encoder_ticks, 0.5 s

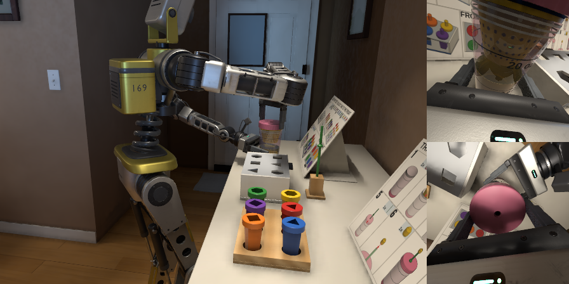R joints 79 21 -77 89 -101 98 -121, 466 -60 985, 0 0 -100, -12 99 0, 98. L joints 38 29 -78 89 -135 -5 1, 466 -60 874, 48 -86 -17, -87 -49 0, 81. Torso joints 452. Base. Camera -350 -1086 1274, 46 85 -27, 88 -47 1
2943,2290,1173,3061,900,3167,670,98,2484,2383,1163,3063,509,1993,2057,81,452,0,0,2048

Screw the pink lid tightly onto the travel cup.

2935,2289,1167,3059,892,3157,670,88,2484,2384,1163,3064,509,1995,2057,71,452,0,0,2048
